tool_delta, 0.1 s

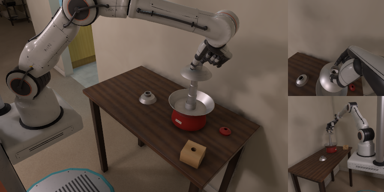R 234 415 840, -32 88 35, 73 0 68, 21, tips 22 39 176, 22 98 178, 9 64 89, -15 61 79, -31 59 72. Camera 741, 0 57 82, 100 -1 0

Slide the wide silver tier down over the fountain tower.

R491500516499499500485t503525493i503475493m500500500r500500500l501500500
